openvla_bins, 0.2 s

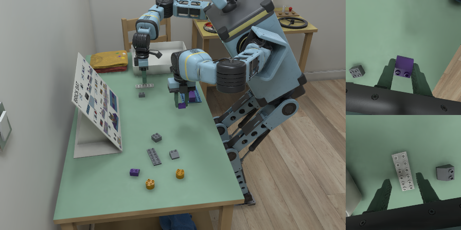R -149 -195 1748, 1 82 57, 12 57 -81, 49. L 37 -49 1453, 1 83 56, 98 -11 15, 31. Base. Camera 893, -1 -82 -57

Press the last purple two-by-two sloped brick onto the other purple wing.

128 128 128 128 128 128 113 132 100 164 128 128 130 0 128 128 128
